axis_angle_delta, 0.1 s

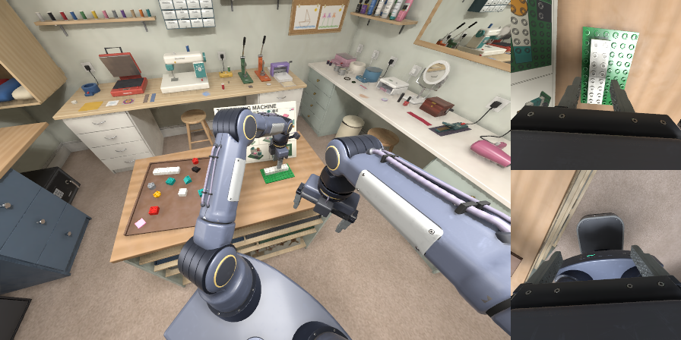R 307 28 263, 0 0 -100, 0 -100 0, 110. L 592 295 65, 0 0 -100, -62 -79 0, 45. Base. Camera 38 45 691, 54 38 -75, 57 -82 0

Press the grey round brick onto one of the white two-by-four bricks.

right position: 0.0 0.0 0.0
left position: -3.7 3.8 0.7; rotation: -0.10 0.19 -0.98 0.6
base: 0.0 0.0 0.0
